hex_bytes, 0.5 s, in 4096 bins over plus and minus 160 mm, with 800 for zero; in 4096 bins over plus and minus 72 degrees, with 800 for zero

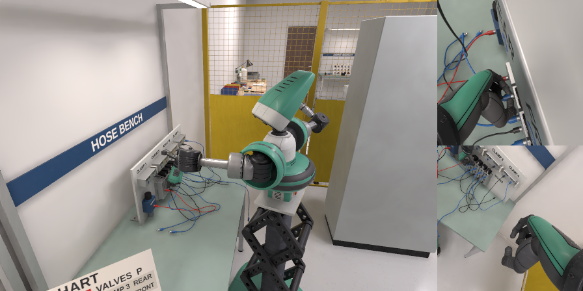R 279 503 1607, 0 100 0, -100 0 9, 11, tips 17 29 107, 18 65 108, 7 44 74, -10 41 66, -22 39 59. L -298 784 1249, -38 78 50, 11 -50 86, 0, tips 17 -36 106, 19 -56 108, 7 -45 63, -10 -43 55, -22 -42 50. Base. Camera 886, 0 40 92, 100 1 0

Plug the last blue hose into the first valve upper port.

800800800800800800E4A800800800800800800800800800800800800800800800800800800800800800F357DC8F48747CE71087A800800800800800800800800800800800800
